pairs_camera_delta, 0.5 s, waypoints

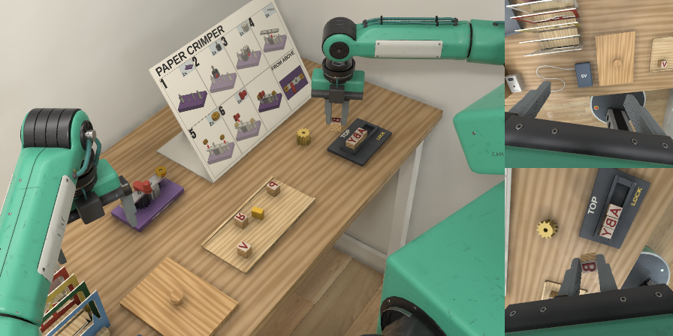R 191 -113 1385, 6 72 70, 98 8 -17, 23. L -242 106 944, 7 72 70, 82 -43 37, 110. Camera 1013, -6 -72 -70

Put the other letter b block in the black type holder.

R: position x=+80 y=-34 z=+53 rotation rx=+1.6 ry=+16.6 rz=+16.1 grip=-4 | L: position x=+0 y=+0 z=+0 rotation rx=+0.0 ry=-0.1 rz=+0.0
